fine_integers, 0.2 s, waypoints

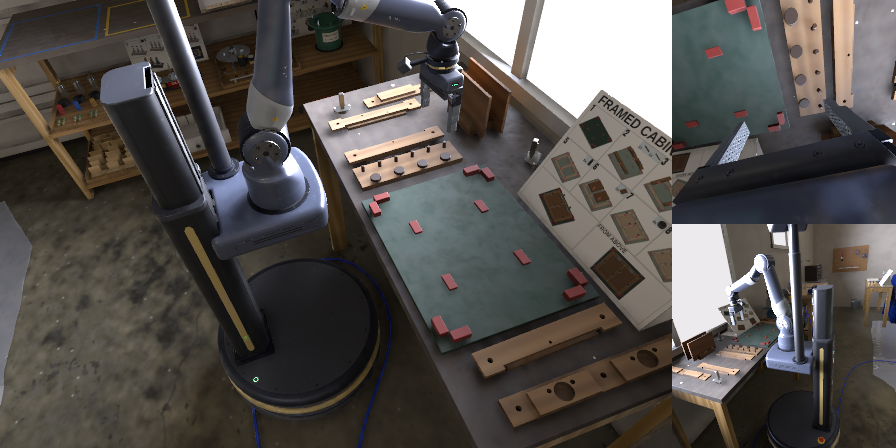R 475 -53 211, 0 0 -100, -6 100 0, 110. Base. Camera 12 -859 846, 14 66 -74, 94 -32 -10
47527,-5325,21091,985,-31377,64,11000,0,0,0

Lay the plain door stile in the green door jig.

48468,2715,20911,928,-31384,-65,11000,7,-5,3
